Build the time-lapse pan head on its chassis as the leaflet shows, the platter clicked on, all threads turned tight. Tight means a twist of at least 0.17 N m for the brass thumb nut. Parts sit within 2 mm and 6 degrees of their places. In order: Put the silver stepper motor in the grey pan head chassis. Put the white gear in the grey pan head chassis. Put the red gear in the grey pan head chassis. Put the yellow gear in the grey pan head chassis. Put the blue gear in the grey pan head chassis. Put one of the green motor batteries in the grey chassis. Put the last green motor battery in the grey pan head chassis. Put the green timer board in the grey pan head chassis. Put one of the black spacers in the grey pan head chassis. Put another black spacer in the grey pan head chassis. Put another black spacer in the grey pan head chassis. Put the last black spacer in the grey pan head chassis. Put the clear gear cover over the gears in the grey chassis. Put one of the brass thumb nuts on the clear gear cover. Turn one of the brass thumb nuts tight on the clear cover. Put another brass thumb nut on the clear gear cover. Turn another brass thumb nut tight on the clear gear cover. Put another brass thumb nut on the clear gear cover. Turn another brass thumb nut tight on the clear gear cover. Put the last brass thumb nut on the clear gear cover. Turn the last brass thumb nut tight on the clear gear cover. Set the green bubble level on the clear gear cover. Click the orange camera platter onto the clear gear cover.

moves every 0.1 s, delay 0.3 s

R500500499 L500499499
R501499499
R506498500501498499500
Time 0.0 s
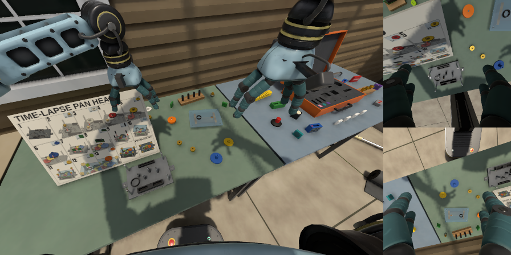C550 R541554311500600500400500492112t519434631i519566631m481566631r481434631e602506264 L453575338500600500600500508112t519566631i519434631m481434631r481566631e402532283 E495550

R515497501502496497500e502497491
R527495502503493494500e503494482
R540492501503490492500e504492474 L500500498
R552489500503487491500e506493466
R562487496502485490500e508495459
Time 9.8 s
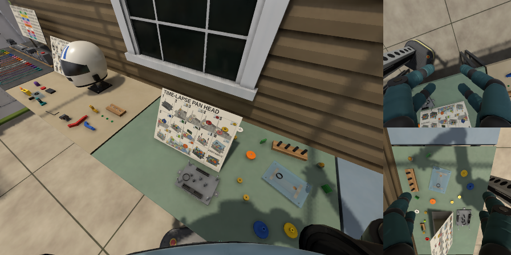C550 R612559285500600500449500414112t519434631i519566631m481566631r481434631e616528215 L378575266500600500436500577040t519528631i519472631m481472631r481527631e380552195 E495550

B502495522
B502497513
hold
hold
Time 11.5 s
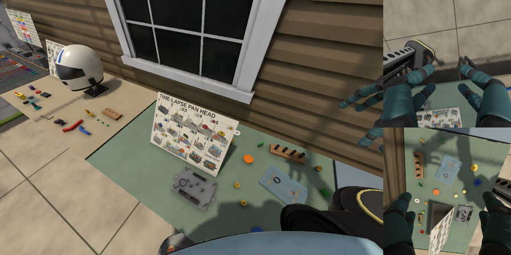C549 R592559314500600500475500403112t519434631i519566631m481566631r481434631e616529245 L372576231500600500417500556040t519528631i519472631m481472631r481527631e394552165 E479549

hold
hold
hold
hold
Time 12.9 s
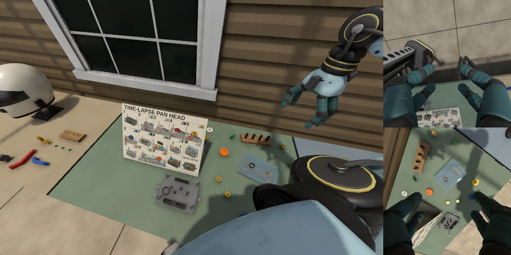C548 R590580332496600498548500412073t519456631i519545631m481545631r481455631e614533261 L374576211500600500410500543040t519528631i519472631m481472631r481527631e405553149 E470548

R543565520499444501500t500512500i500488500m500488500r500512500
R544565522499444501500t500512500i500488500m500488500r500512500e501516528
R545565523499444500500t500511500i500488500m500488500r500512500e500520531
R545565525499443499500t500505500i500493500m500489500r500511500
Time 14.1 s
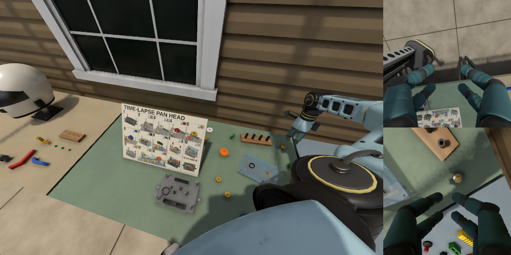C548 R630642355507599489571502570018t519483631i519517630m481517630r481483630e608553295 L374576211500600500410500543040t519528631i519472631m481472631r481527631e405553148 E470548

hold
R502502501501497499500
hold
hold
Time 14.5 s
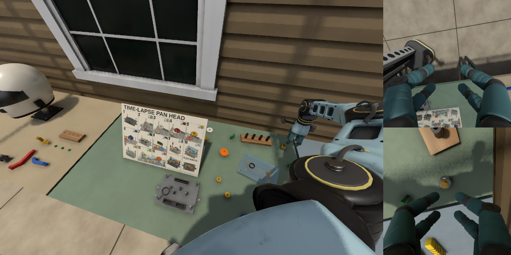C548 R636650359511599493551501586024t519480631i519520631m481520631r481480631e604558301 L374576211500600500410500543040t519528631i519472631m481472631r481527631e405553148 E470548

hold
hold
hold
R500499500
hold
R499500500
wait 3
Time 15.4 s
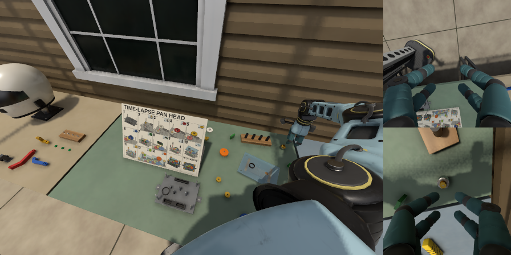C548 R636650360512599493551500586024t519480631i519520631m481520631r481480631e604558302 L374576211500600500410500543040t519528631i519472631m481472631r481527631e405553149 E470548

R498505497
R497512495
R496522494
R497527495
R498525496
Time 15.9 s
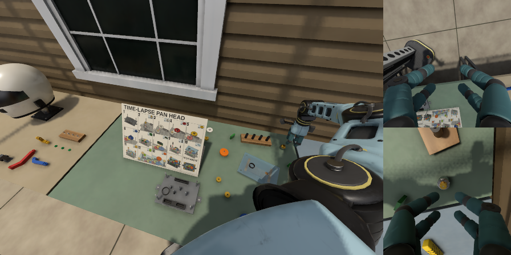C548 R635653359512599493551500586024t519480631i519520631m481520631r481480631e604558302 L374576211500600500410500543040t519528631i519472631m481472631r481527631e405553149 E470548

R499518498
R499510499
hold
hold
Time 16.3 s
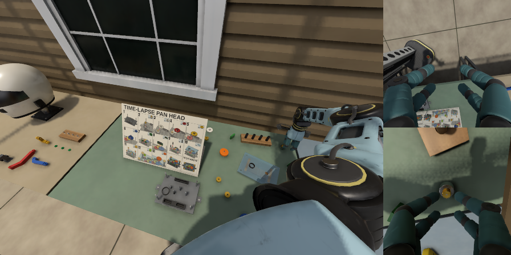C548 R635660358512599492551500586024t519480631i519520631m481520631r481480631e601562305 L374576211500600500410500543040t519528631i519472631m481472631r481527631e405553148 E470548

Rt500505500i500495500m500494500r500506500
hold
Rt500506500i500494500
Rt500505500i500495500m500495500r500505500
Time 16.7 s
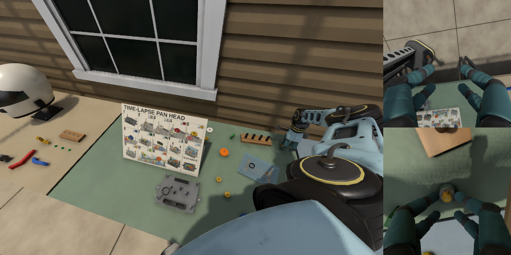C548 R634661358512599493551500586022t519481631i519519631m481519631r481481631e601563305 L374576211500600500410500543040t519528631i519472631m481472631r481527631e405553149 E470548

Rt500504499i500494498m500494498r500506498
Rt500507497i500490496m500490496r500510496
Ri500490496m500491496r500509496
Rt500507497i500490496m500493497r500507497
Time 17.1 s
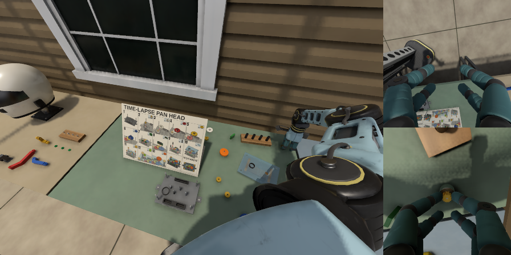C548 R634661358512599493551500586011t519487631i519514631m481512631r481488631e601563305 L374576211500600500410500543040t519528631i519472631m481472631r481527631e405553149 E470548

hold
hold
R500495499
R499489498
R494482497500499500500
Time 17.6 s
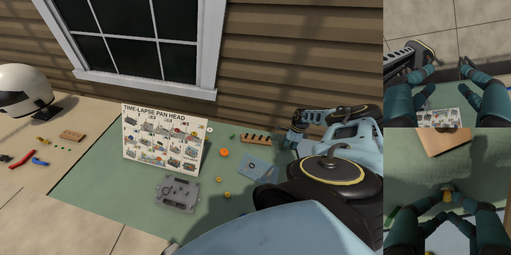C548 R634661358512599493551500586010t519487631i519513631m481507628r481493628e601563305 L374576211500600500410500543040t519528631i519472631m481472631r481527631e405553149 E470548

R487477494500496500500
R476475490500492500500
R463475486500488500500
R449479482500484501500e519480469
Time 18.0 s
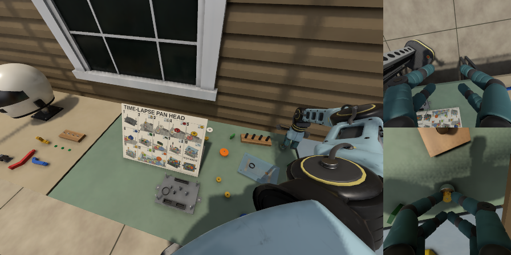C548 R633658357512599493550500586010t519487631i519513631m481507628r481493628e604559302 L374576211500600500410500543040t519528631i519472631m481472631r481527631e405553148 E470548

R438485479500481501500e514485473
R430490476500479501500e510488478
R426492475500478500500e507493484
R425493475499478501500
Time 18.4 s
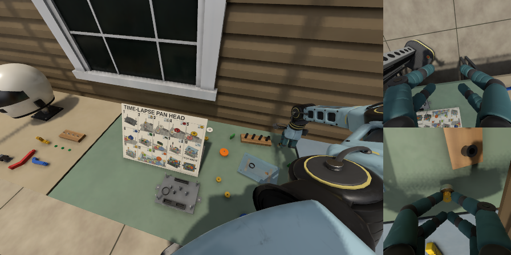C548 R618649352514599496535499594010t519487631i519513631m481507628r481494628e610551292 L374576211500600500410500543040t519528631i519472631m481472631r481527631e405553149 E470548

R425494475499477501500
R425494474499477501500
R424495473499477501500
R424494474499477501500
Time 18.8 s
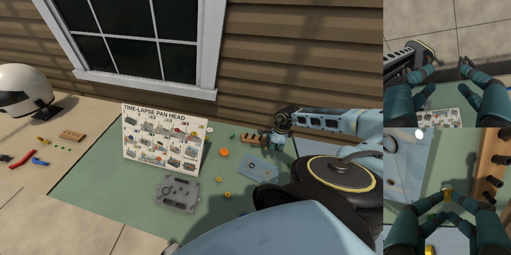C548 R596647346515599499513499599009t519488630i519513631m481507628r481494628e612549288 L374576211500600500410500543040t519528631i519472631m481472631r481527631e405553149 E470548

R424495474499477501500
R424495474499477501500
R424495474499477501500
R425494475499478501500
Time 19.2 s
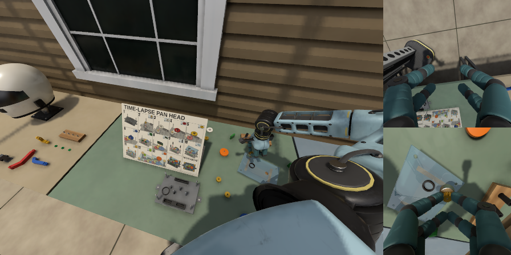C548 R571645338514599503486499599009t519488630i519513631m481507628r481494628e610551293 L374576211500600500410500543040t519528631i519472631m481472631r481527631e405553149 E470548

R425494475500478500500t500505499i500491497m500498500r500502500
R425495475500478500500t500503500i500494498m500501501r500499501e460526544
R425495474500477501500t500502500e451525544
R426495475500477501500
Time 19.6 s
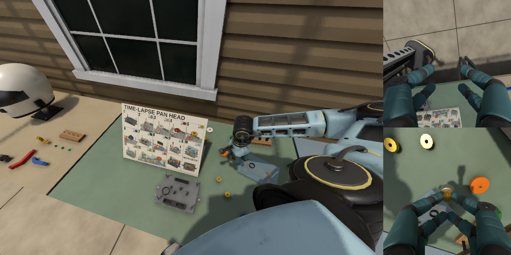C548 R546643330513599506461500592009t519488630i519513631m481507628r481493628e602558305 L374576211500600500410500543040t519528631i519472631m481472631r481527631e405553149 E470548

R426495475500477501500i500495498
R425495474500478501500
R425495474500478501500
R425494474500478501500
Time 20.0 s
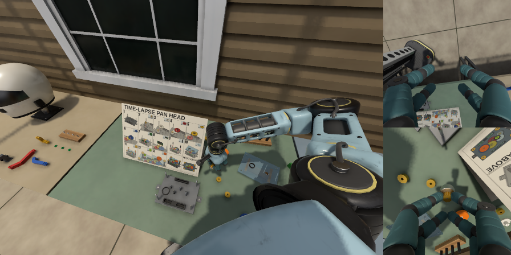C548 R517642320511599509435500576010t519487631i519513631m481508629r481492629e585567319 L374576211500600500410500543040t519528631i519472631m481472631r481527631e405553149 E470548

R427495474500478501500
R433499475499479501500t500504498i500494498m500499499r500501499
R441506478500482501500t500505498i500492498m500497499r500503499
R455516483500486501500t500506498i500491497m500496499r500504499
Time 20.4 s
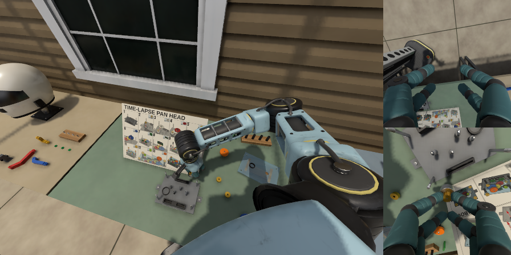C548 R495640313509599512420500560010t519487631i519513631m481508629r481492629e559573327 L374576211500600500410500543040t519528631i519472631m481472631r481527631e405553148 E470548

R468524488500490501500t500507498i500489496m500495498r500505498
R482529493m500495498r500505498
R493530497500497501500t500506497i500490496m500496498r500504498
R499526500t500504498i500492497m500499499r500501499
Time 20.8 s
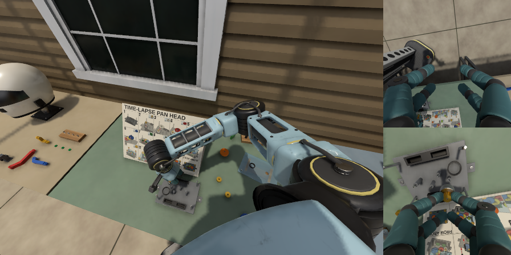C548 R476643307507599513410501543009t519488631i519513631m481507629r481493629e541577327 L374576211500600500410500543040t519528631i519472631m481472631r481527631e406553149 E470548

R502519500t500503499i500494498m500501500r500499500
R502511500t500504499i500493498m500499500r500501500
Rt500505498i500491496m500497499r500503499
Rt500504499i500493498m500499500r500501500
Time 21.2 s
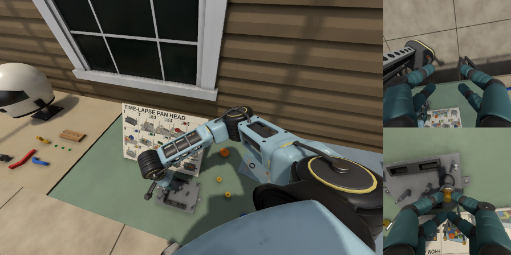C548 R472653305506599513408501540009t519488631i519513631m481507629r481493629e538581325 L374576211500600500410500543040t519528631i519472631m481472631r481527631e406553149 E470548

Ri500494498
hold
hold
hold
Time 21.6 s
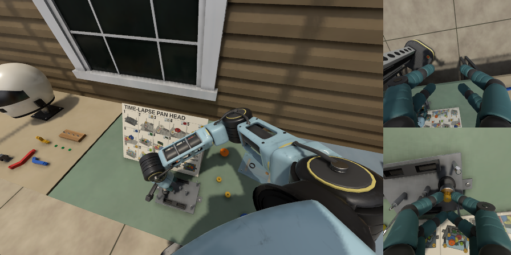C548 R472655305506599513408500540009t519488631i519513632m481507630r481493630e538581324 L374576211500600500410500543040t519528631i519472631m481472631r481527631e406553149 E470548

Rt500503499m500501500r500499500
R502499500t500502499i500495498
Ri500496498r500498500
Rm500502501r500498501
R502500500t500504499i500494498m500499500r500501500
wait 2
R501500499
R500501497
R499502496
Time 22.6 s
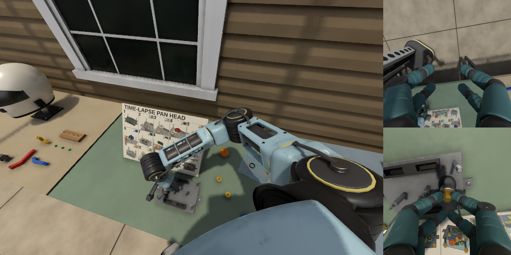C548 R473655306506599513408500540010t519488631i519513631m481508630r481492630e539581324 L374576211500600500410500543040t519528631i519472631m481472631r481527631e406553149 E470548

R499504495t500503499i500495498
R500505496t500502499m500501500r500499500
R501506497i500496498
R501506499i500497499m500502501r500498501
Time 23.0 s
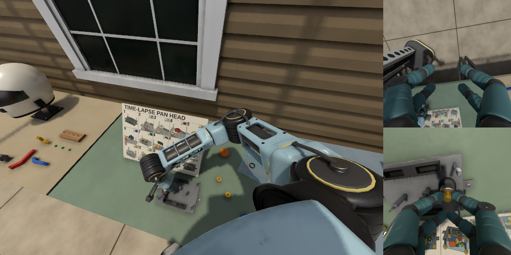C548 R472656304506599513408500540010t519488631i519514631m481508630r481492630e538582324 L374576211500600500410500543040t519528631i519472631m481472631r481527631e406553149 E470548

R501506500t500503499i500495499m500501500r500499500
R502506501t500504498i500494498m500498499r500502499
Rt500505498i500492498m500496498r500504498
Rt500506498i500491497m500495498r500505498
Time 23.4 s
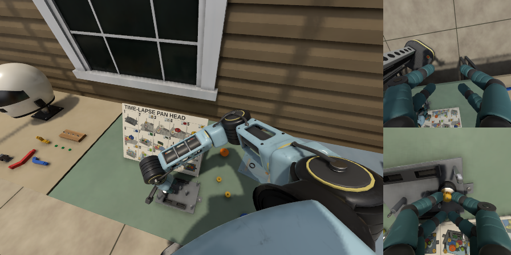C548 R472657304506599513408500540010t519487631i519513631m481509630r481491630e538583324 L374576211500600500410500543040t519528631i519472631m481472631r481527631e406553149 E470548

Rt500507498i500490497m500495498r500505498
Rt500508497m500495498r500505498
hold
R503503502i500489496
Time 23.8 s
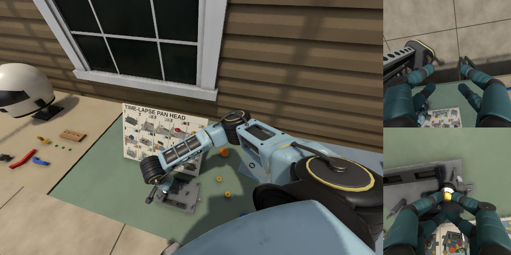C548 R472657304505599513408500539010t519487631i519513631m481506629r481494629e538583324 L374576211500600500410500543040t519528631i519472631m481472631r481527631e406553149 E470548

R502501502
R502499502
R502495502
R502493501
R502492500
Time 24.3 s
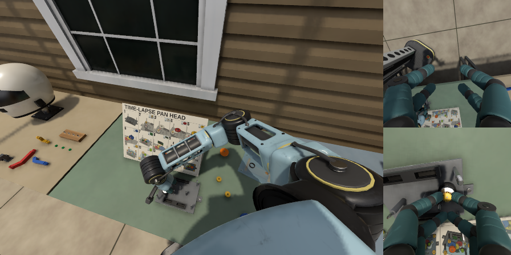C548 R472657304505599513408500540010t519487631i519513631m481506629r481494629e538583324 L374576211500600500410500543040t519528631i519472631m481472631r481527631e406553149 E470548

R501493499
R501496499
hold
hold
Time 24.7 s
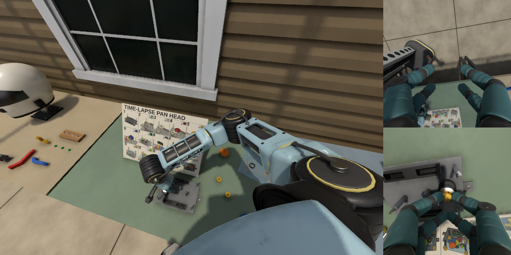C548 R472655304506599513408500540010t519488631i519513631m481506629r481494629e538582324 L374576211500600500410500543040t519528631i519472631m481472631r481527631e406553149 E470548

hold
R501500500499499500500
R501500500497496501500
R501501501495493502500
R501501501493490503500
R500502502491489503500
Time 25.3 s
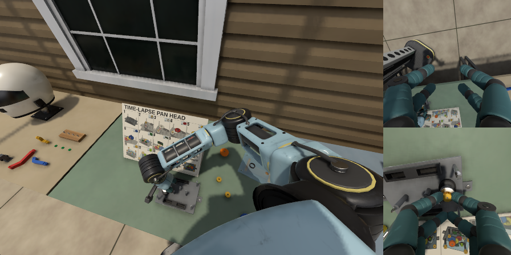C548 R472654304506599512408501538010t519488631i519513631m481506629r481494629e538581324 L374576211500600500410500543040t519528631i519472631m481472631r481527631e406553149 E470548

R500502502490488503500
R500502501492490503500
R500501500494492502500
R500500500
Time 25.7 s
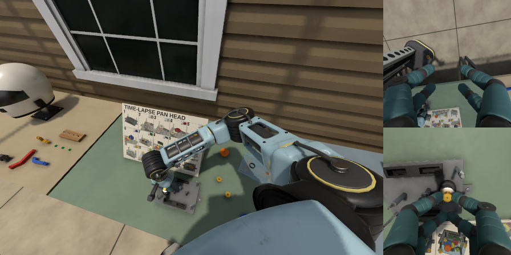C548 R471655304502600505404501528010t519488631i519513631m481506629r481494629e541581325 L374576211500600500410500543040t519528631i519472631m481472631r481527631e406553149 E470548

hold
hold
hold
R501501500
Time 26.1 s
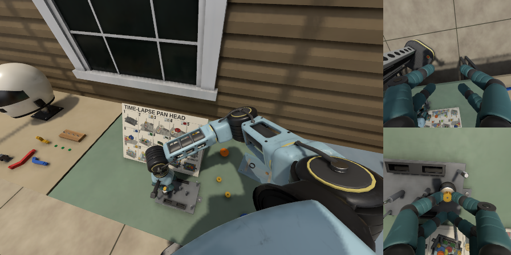C548 R471656304500600498402500520010t519488631i519514631m481506629r481494629e542581325 L374576211500600500410500543040t519528631i519472631m481472631r481527631e406553149 E470548

R501503499
R502505499
R502506499
R501506500
R501505500
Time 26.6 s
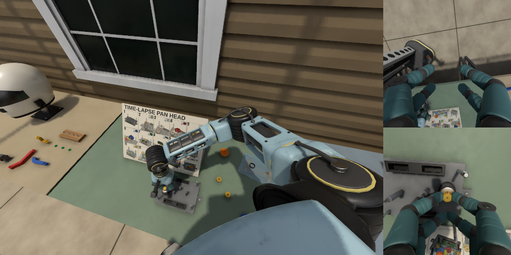C548 R471656304500600498402501520010t519488631i519514631m481506629r481494629e542581325 L374576211500600500410500543040t519528631i519472631m481472631r481527631e406553149 E470548

hold
R501502499
hold
hold
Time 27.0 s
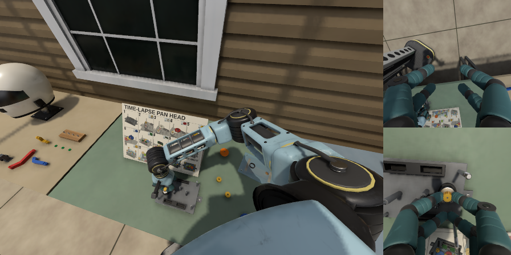C548 R471658305500600498402501520010t519488631i519514631m481506629r481494629e542582325 L374576211500600500410500543040t519528631i519472631m481472631r481527631e406553149 E470548

hold
Rt500506498i500490497m500497499r500503499
Rt500501499i500496498m500503500r500497500
Rt500496500i500503500m500510502r500490502
Rt500494500i500505500m500512502r500488502
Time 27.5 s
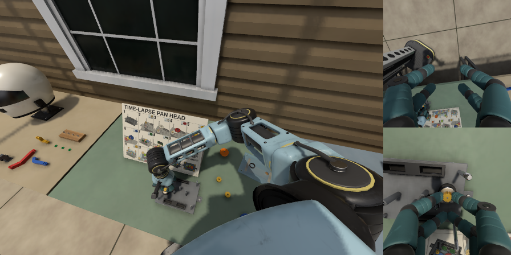C548 R471659304500600498402500520010t519488631i519514631m481506629r481494629e542582325 L374576211500600500410500543040t519528631i519472631m481472631r481527631e406553149 E470548

Rt500494501i500506501
Rr500495501
Rt500499500i500502500
Rm500501500
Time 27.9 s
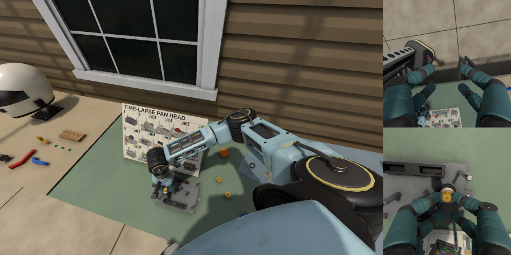C548 R471659304500600498402500520019t519482631i519517631m481516631r481484631e542582325 L374576211500600500410500543040t519528631i519472631m481472631r481527631e406553149 E470548

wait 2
R501494500
R502488500
R503479500500501500500
R505471501500503500500
R512466503500510500500
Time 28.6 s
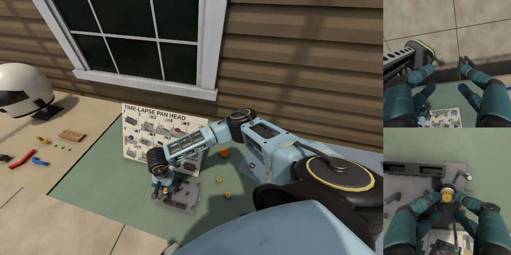C548 R471657304500600498402500520021t519481631i519519631m481519631r481482631e542581325 L374576211500600500410500543040t519528631i519472631m481472631r481527631e406553149 E470548

R520465505501518500500r500499500
R532471509502529499500
R543478511502539498500
R551485512502547498500
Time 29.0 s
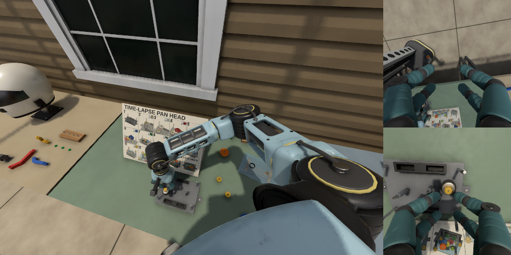C548 R473648305500600498403500526021t519481631i519519631m481519631r481482631e547577327 L374576211500600500410500543040t519528631i519472631m481472631r481527631e406553149 E470548

R556491512502553497500
R557493512502556497500
R558494512502557496500
R556494511501557496500
